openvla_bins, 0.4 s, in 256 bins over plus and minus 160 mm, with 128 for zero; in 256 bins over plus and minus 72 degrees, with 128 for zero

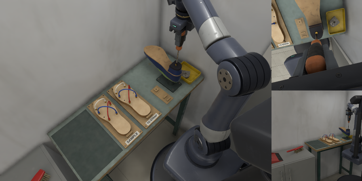R 189 -211 791, 8 55 83, 68 -64 36, 29. Base. Camera 884, -7 -55 -83

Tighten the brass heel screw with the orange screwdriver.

127 125 124 128 128 128 0 128 128 128
